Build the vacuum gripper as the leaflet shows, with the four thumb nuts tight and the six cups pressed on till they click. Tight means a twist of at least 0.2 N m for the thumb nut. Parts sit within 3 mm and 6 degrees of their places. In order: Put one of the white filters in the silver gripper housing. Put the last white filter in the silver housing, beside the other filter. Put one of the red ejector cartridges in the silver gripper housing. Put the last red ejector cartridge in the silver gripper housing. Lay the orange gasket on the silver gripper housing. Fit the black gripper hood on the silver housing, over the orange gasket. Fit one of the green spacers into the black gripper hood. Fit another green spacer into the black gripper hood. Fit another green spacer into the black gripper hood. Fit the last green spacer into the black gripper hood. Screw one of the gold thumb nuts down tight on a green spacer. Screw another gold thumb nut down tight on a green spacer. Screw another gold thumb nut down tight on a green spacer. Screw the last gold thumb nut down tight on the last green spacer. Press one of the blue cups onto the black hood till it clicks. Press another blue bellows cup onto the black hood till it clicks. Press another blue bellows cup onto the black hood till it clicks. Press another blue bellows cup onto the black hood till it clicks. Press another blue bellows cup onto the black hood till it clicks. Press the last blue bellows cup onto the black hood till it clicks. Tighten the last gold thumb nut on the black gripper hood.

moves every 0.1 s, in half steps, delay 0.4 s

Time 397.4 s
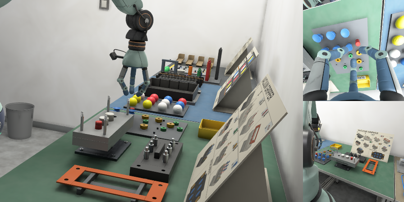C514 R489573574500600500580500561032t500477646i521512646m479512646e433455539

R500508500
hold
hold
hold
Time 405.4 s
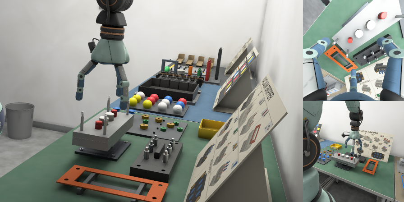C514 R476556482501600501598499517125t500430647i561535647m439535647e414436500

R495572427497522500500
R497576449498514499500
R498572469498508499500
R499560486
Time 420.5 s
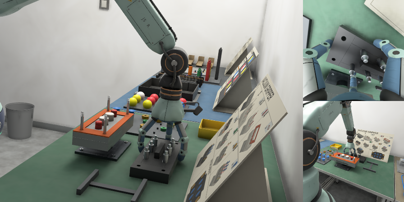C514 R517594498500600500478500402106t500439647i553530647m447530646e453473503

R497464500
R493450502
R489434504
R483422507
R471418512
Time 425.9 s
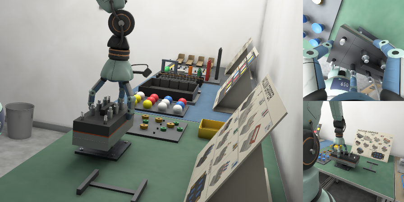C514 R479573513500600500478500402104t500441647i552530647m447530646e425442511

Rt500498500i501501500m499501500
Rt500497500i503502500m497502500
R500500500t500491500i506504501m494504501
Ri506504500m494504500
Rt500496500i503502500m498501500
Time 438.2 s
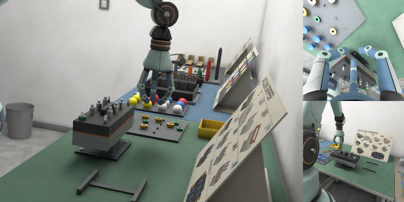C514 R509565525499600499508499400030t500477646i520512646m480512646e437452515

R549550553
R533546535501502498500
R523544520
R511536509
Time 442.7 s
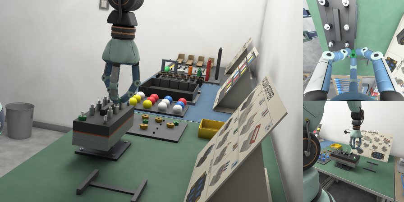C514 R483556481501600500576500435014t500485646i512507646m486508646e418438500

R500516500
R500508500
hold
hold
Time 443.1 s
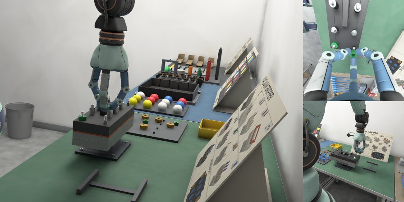C514 R477559472500600500582500443014t500485646i512507646m486508646e417438496

Rt500508496i492492495m508495496
hold
hold
R502502501
R503504503
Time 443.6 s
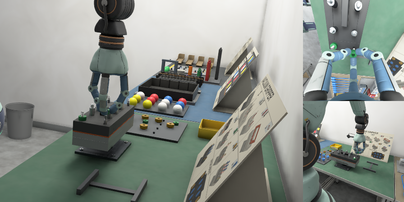C514 R477561472500600500582500443014t500485646i512507646m486508646e419439496

R503508503
R500510500
R500510500
R500512500
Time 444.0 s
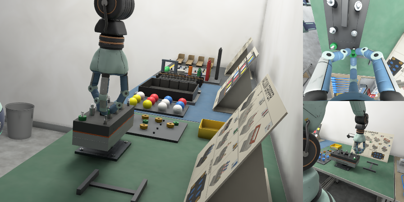C514 R477561472500600500582500443014t500485646i513506646m486508645e419439496

R500512500
R500512500
R500512500i491494495m507494496
R500510500
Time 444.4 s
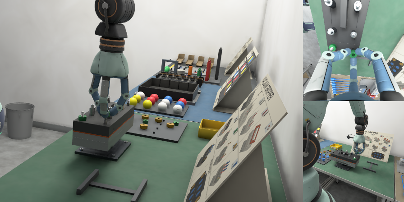C514 R478563472500600500582500443014t500485646i513506646m486508645e420440496

R500510500
R500510500
R500508500
R500506500
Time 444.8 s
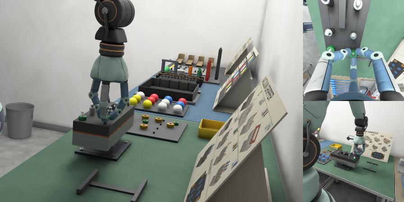C514 R478565472500600500582500443014t500485646i513506646m486508645e421441495

hold
R500500500
hold
hold
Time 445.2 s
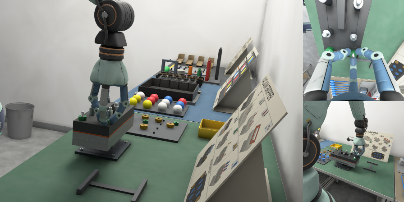C514 R478568472500600500582500443014t500485646i513507646m486508645e423442495

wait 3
Ri493493496
R500498500t500504498i497497498m504498498
R499496502t500499500i500501500m499500500
R499496502t500498500i502501500m498501500
Rt500496500i503502500m496502500
Rt500496500i504502500
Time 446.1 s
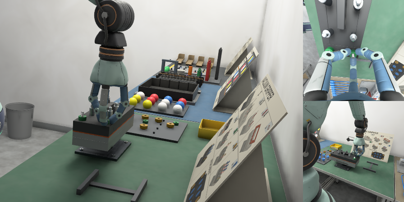C514 R478568472500600500582500443014t500485646i512507646m486507645e423442495

hold
Rt500498500i504502500
R501498498t500498500m499501500
R501490498
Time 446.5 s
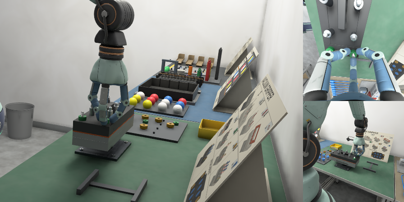C514 R478567472500600500582500443019t500482646i514508646m484509646e422442495

R500478500t500498501m498501501
R505462512500496500500
R515452529500492500500i501501500
R532464560500486500500
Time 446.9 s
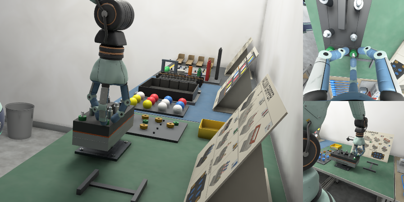C514 R478567472500600500582500443027t500479646i519511646m481510646e422442495

R551486590500478500500
R559502605502476501500
R562510608502474501500
R561516609500474500500
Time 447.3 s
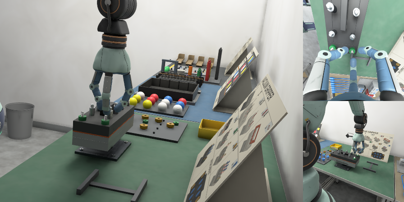C514 R479559475500600499584500446030t500477647i520511646m480511647e418439497

R561520609501474498500
R560522608501474498500
R559526605501474498500
R560530608503474500500
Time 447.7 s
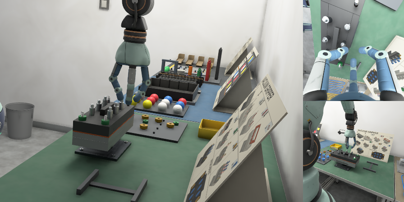C514 R491558496499600499592500461031t500477647i520512646m480511647e424442505

R560532608503474500500
R558534604501476498500
R559536602501476498500
R558540601501476498500
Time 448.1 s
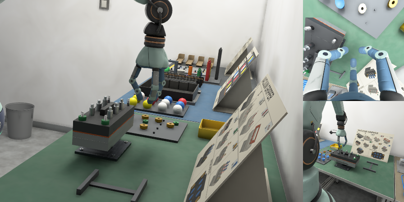C514 R503562517500600499597500478031t500477647i520512646m480511647e434450514

R554544596501478498500
R547548583501480498500
R538546566503484497500
R526544544503488497500
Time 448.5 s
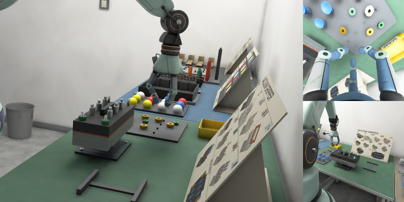C514 R516569541499600499600501497031t500477647i520512646m480511647e446464525

R516542527
R508534512501498498500
R503526503
R501514498
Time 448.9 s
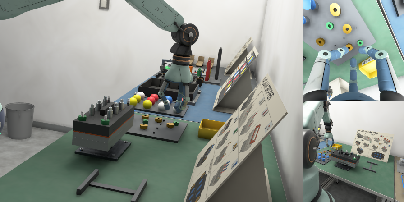C514 R528580562499600499599501514031t500477647i520512646m480511647e453482536

R500508497
hold
R500502500
hold
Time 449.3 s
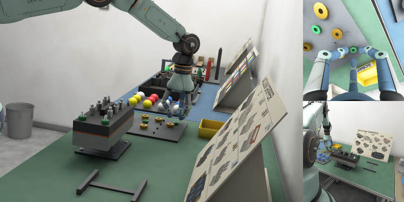C514 R530587566500600500599500517031t500477647i520512646m480511647e456490538

hold
R500506500
R500514497t500506500i496498500m505498500
R500518497
R500518500t500506500i496498500m505498500
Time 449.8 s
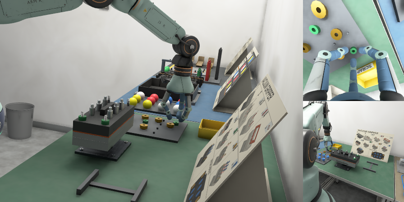C514 R530588566500600500599500517031t500477647i520512646m480511647e456490538

R502514501t500506500i496497500m505497500
R500510500t500506500i496497500m505497500
Rt500506500i496497500m505497500
R500504500t500503498i497499498m503498498
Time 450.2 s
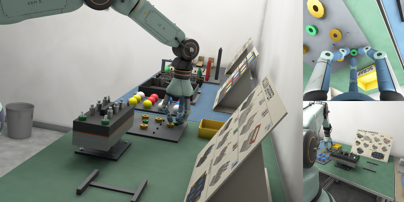C514 R530591566500600500599500517022t500482647i517510646m483510647e456491538

Rt500505496i493496496m507495495
Rt500509495i489494494m511493493
hold
hold
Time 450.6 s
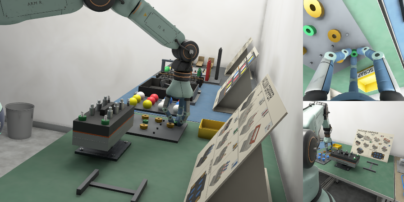C514 R530592566500600500599500517016t500486648i515509647m486509648e457493538

R500490500
R498476499500498500500
R492460491500490500500
R482446481500482500500
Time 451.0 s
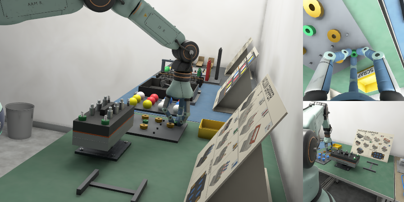C514 R530593566500600500599500517014t500486646i514508646m487508646e457493538

R468438464500466500500
R456436450499450502500
R445436441499442502500
R442440436500438503500
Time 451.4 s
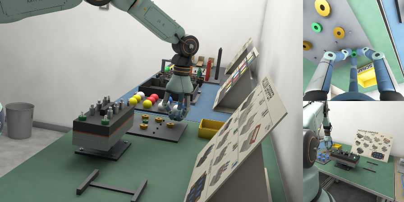C514 R529586564500600500597500522014t500486647i514508646m487508646e455489537

R440444434500436503500
R439448433499434502500
R437452432499432502500
R439456430500432503500
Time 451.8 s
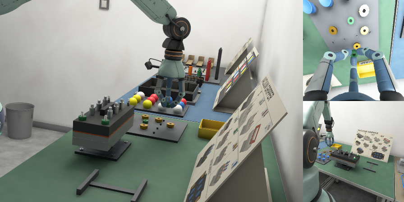C514 R519573553501600500582499557014t500487647i514508646m487508646e448469531

R439462430500432503500
R440466432499434502500
R446476440499442502500
R454490449499450502500
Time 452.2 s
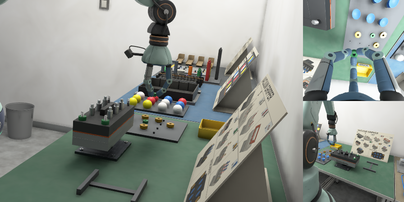C514 R505562539501600500545499589014t500487647i514508646m487508646e436452522

R466506463499462502500
R479518476499476502500
R491522489500488500500
R497522497
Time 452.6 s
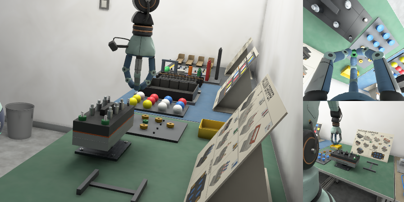C514 R493556525501600500499500600014t500487647i514508646m487508646e424442515

R500516500499500502500
R500508500
R500504500
hold
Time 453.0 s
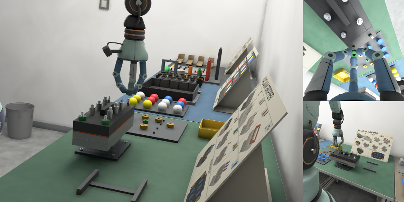C514 R488559520501600500483500599014t500487647i514508646m487508646e422440513

hold
hold
hold
R500502500
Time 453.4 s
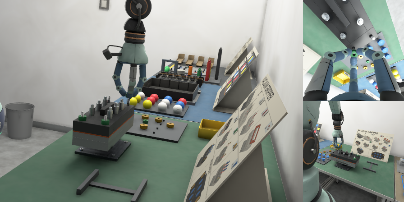C514 R488561520500600500483500599014t500487647i514508646m487508646e424441513

R500506500
R500508500
R500510500
R500512500
R500512500
R500510500
R500510500
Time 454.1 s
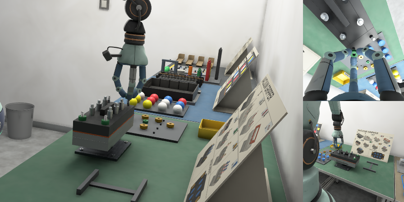C514 R488562520500600500483500599014t500487647i514508646m487508646e424442513

R500512500
R500512500
R500510500
R500508500
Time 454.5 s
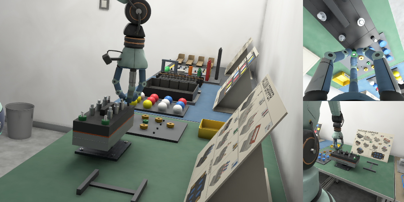C514 R488565520500600500483500599014t500487647i514508646m487508646e426443513

R500506500
hold
hold
R500498500t500506497i492496496m507495496
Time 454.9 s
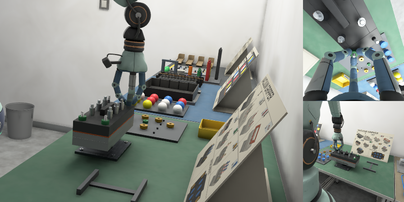C514 R489567520500600500483500599014t500487647i514508646m487508646e427444514

R500496500t500502499i498499499m502498499
R500496500t500499500i501501500m499501500
Rt500497500i503502500m498502500
Rt500494500i505502500m496503500
Rt500491500i506503500m494503500
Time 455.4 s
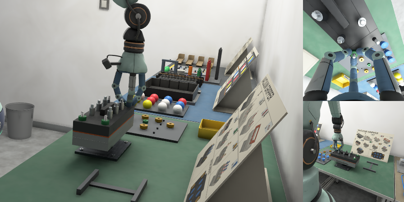C514 R489568520500600500483500599014t500487647i514509646m487508646e427444514

Rt500494500i503501500m496502500
hold
hold
R500498500
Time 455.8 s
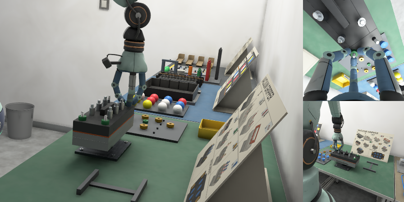C514 R489567520500600500483500599021t500483647i517510646m484510647e427444514

R500492500
R502482501500498500500m499500500
R503470508501490498500
R507466522500478500500
R516482546500454500500
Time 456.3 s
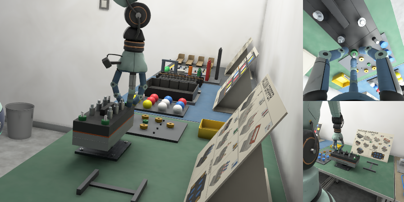C514 R489567520500600500483500599030t500477647i520512646m480512647e427444514

R523506568500430500500
R526522576500422500500
R526532576502422501500
R525538575503422500500
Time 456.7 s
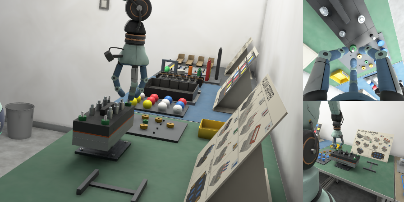C514 R489561523500600500475500597030t500477647i520512646m480512647e424442514

R526542573501422498500
R525546572501426498500
R523550568501430498500
R521548558501440498500
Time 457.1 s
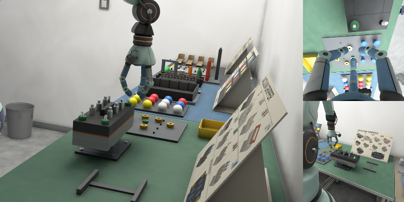C514 R495565538500600500427500568030t500477647i520512646m479512647e430447521

R517548547501450498500
R511544530501466498500
R505538518501482498500
R502530507500492500500
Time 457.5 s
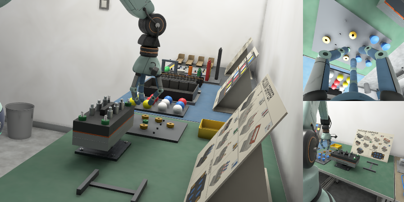C514 R500575554500600500402500518030t500477647i520511646m479512647e438457530

R500524500
R500516500
R500508500
hold
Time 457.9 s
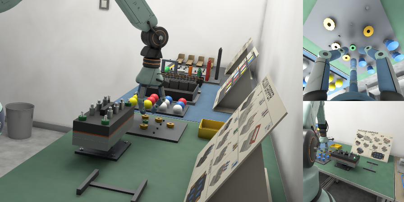C514 R503585562500600500400500490030t500477647i520511646m479512647e443465535

hold
hold
R500508500
R500516500t500505500i496498500m504497500
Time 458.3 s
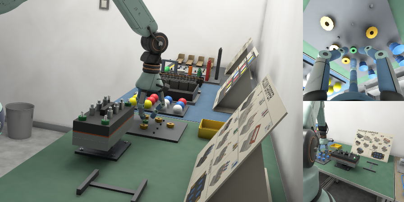C514 R503588562500600500401500489030t500477647i520511646m479512647e445467536

R502518501
R500518500t500505500m504498500
R500514500t500505500i496498500m505498500
R500510500t500505500i496498500m505498500
Rt500505500i496498500m505497500
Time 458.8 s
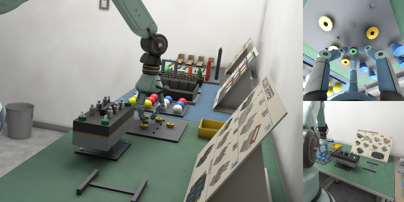C514 R503590562500600500401500489030t500477647i520511646m480512647e445468536

Rt500501499i499499499m501499499
Rt500504498i495497497m506497497
Rt500507496i491495495m510494495
Rt500509496i489494495m511493494
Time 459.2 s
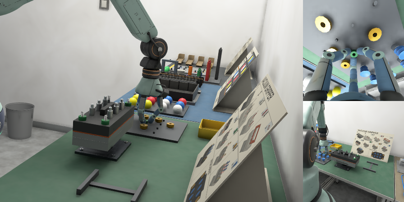C514 R503593562500600500401500489018t500484647i515509646m485509647e446470537

Rt500508496
R500502500
R500490500i491495495
R500474497
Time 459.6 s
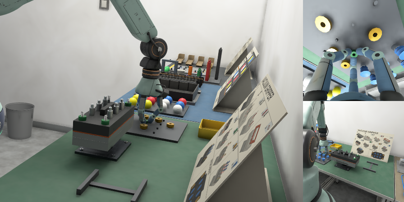C514 R503593562500600500401500489015t500486646i514508646m486508646e446470537

R494454489500502500500
R482440479500504500500
R467428458500508500500
R455424439502512501500
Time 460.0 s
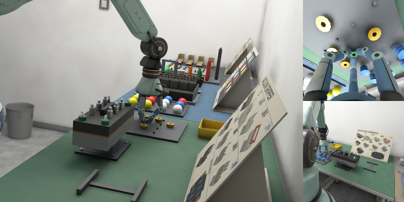C514 R503591562500600500401500489014t500486646i514508646m486508646e446470536

R444424427502514501500
R439428420499516502500
R436434418499518502500
R437442421499516502500
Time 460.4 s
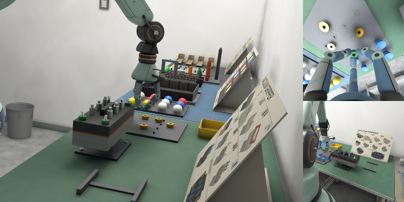C514 R498578555501600500400501494014t500486646i513507646m486508646e440459532

R444454427499514502500
R452468437499512502500
R463490451497510503500
R474508466497508503500
